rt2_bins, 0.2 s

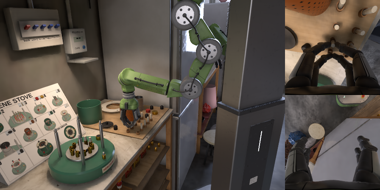R 465 -296 226, 0 0 -100, 0 100 0, 126, tips 18 -74 147, 18 74 147, -18 74 147, -18 -74 147. L 263 403 46, 0 0 -100, -63 -77 0, 5, tips 18 11 146, 18 -10 146, -18 -6 146, -18 6 146. Base. Camera -660 726 542, 87 -37 -33, -41 -91 -4

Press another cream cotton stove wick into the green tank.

0 128 128 128 128 128 128 0 128 128 128 128 128 128 128 128 128 128 128 128 128 128 129 128 128 128 255 128 123 126 128 135 124 128 136 123 128 120 123 128 128 128
